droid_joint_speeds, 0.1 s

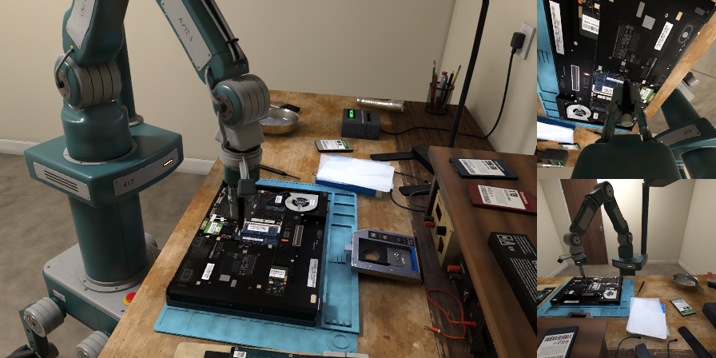R joints 9 27 110 0 43 -143, 483 -77 116, -1 0 -100, -73 -68 0, 9. Camera 847 -595 540, -45 75 -49, 85 53 3

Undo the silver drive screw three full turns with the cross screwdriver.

[-0.04, 0.01, -0.02, -0.08, 0.04, -0.32, 1.00]
